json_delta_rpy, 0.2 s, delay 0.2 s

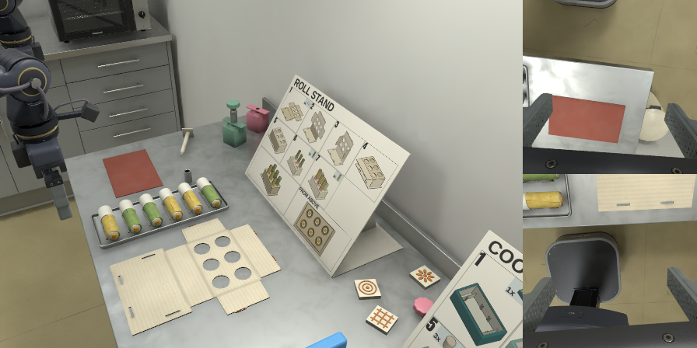R 385 -199 1112, 0 0 -100, 0 -100 0, 110. L 401 195 1141, 0 0 -100, 0 100 0, 110. Base. Camera 385 -941 1610, 40 71 -58, 87 -49 -1

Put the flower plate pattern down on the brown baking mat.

{"right": {"position": {"x": 0.4, "y": -1.7, "z": -0.4}, "rotation": {"roll": 0.2, "pitch": 0.0, "yaw": 0.0}}, "left": {"position": {"x": 0.4, "y": -1.7, "z": 0.1}, "rotation": {"roll": 0.1, "pitch": 0.0, "yaw": 0.0}}, "base": {"forward": 22.6, "left": -55.3, "turn_left": 1.6}}
